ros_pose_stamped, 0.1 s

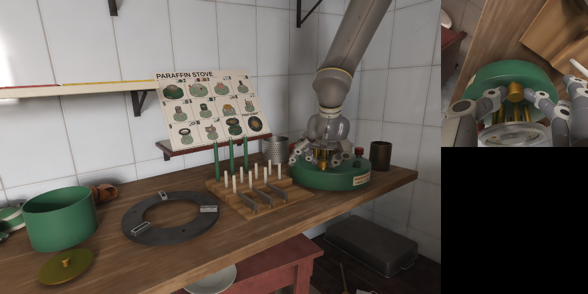R 609 70 94, 35 -16 -92, 61 79 10, 26, tips 0 -24 175, 30 95 177, 0 25 177, -30 97 176. Base. Camera -77 487 355, 96 -12 -25, -14 -99 -6
pose: {position: {x: 0.6095, y: 0.0699, z: 0.0941}, orientation: {x: 0.327, y: 0.925, z: -0.017, w: 0.195}}
gripper: {position: 0.0259}
thumb: {thumb_x: 0.0000, thumb_y: -0.0241, thumb_z: 0.1747}
index: {index_x: 0.0303, index_y: 0.0946, index_z: 0.1766}
middle: {middle_x: 0.0000, middle_y: 0.0250, middle_z: 0.1773}
ring: {ring_x: -0.0303, ring_y: 0.0974, ring_z: 0.1757}
base: {forward: 0.0000, left: 0.0000, turn_left: 0.000}

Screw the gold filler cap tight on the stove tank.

pose: {position: {x: 0.6102, y: 0.0692, z: 0.0940}, orientation: {x: 0.390, y: 0.900, z: -0.030, w: 0.193}}
gripper: {position: 0.0107}
thumb: {thumb_x: 0.0000, thumb_y: -0.0139, thumb_z: 0.1714}
index: {index_x: 0.0303, index_y: 0.0945, index_z: 0.1767}
middle: {middle_x: 0.0000, middle_y: 0.0040, middle_z: 0.1699}
ring: {ring_x: -0.0303, ring_y: 0.0979, ring_z: 0.1755}
